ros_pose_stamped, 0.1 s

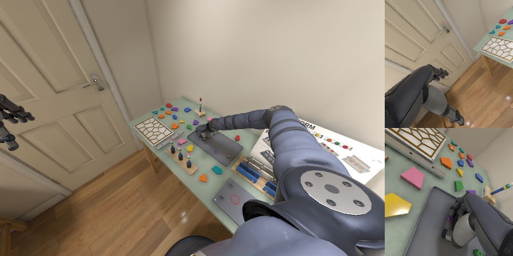R 610 -399 0, 0 0 -100, 100 8 0, 3, tips 18 33 106, 18 59 107, 7 43 71, -10 40 64, -21 39 58. L 549 216 439, 0 0 -100, -100 0 0, 96, tips 15 12 123, 21 -106 124, 4 -106 125, -13 -107 122, -28 -104 102. Base. Head -31 44. Camera 121 -42 669, 62 -37 -69, -51 -86 0
right_pose: {position: {x: 0.6096, y: -0.3993, z: 0.0001}, orientation: {x: 0.679, y: 0.734, z: -0.001, w: 0.000}}
right_gripper: {position: 0.0034}
right_thumb: {thumb_x: 0.0177, thumb_y: 0.0327, thumb_z: 0.1057}
right_index: {index_x: 0.0183, index_y: 0.0589, index_z: 0.1074}
right_middle: {middle_x: 0.0067, middle_y: 0.0433, middle_z: 0.0714}
right_ring: {ring_x: -0.0097, ring_y: 0.0401, ring_z: 0.0637}
right_little: {little_x: -0.0212, little_y: 0.0394, little_z: 0.0579}
left_pose: {position: {x: 0.5489, y: 0.2164, z: 0.4387}, orientation: {x: 0.707, y: -0.707, z: 0.000, w: 0.001}}
left_gripper: {position: 0.0960}
left_thumb: {thumb_x: 0.0151, thumb_y: 0.0120, thumb_z: 0.1231}
left_index: {index_x: 0.0211, index_y: -0.1057, index_z: 0.1242}
left_middle: {middle_x: 0.0040, middle_y: -0.1062, middle_z: 0.1253}
left_ring: {ring_x: -0.0126, ring_y: -0.1069, ring_z: 0.1215}
left_little: {little_x: -0.0281, little_y: -0.1044, little_z: 0.1022}
base: {forward: 0.0000, left: 0.0000, turn_left: 0.000}
head: {pan: -0.538, tilt: 0.759}

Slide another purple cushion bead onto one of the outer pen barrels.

right_pose: {position: {x: 0.6096, y: -0.3992, z: 0.0002}, orientation: {x: 0.679, y: 0.734, z: -0.001, w: 0.000}}
right_gripper: {position: 0.0005}
right_thumb: {thumb_x: 0.0185, thumb_y: 0.0358, thumb_z: 0.1052}
right_index: {index_x: 0.0193, index_y: 0.0547, index_z: 0.1064}
right_middle: {middle_x: 0.0067, middle_y: 0.0433, middle_z: 0.0685}
right_ring: {ring_x: -0.0097, ring_y: 0.0402, ring_z: 0.0608}
right_little: {little_x: -0.0210, little_y: 0.0394, little_z: 0.0563}
left_pose: {position: {x: 0.5487, y: 0.2165, z: 0.4388}, orientation: {x: 0.707, y: -0.707, z: 0.000, w: 0.001}}
head: {pan: -0.535, tilt: 0.760}
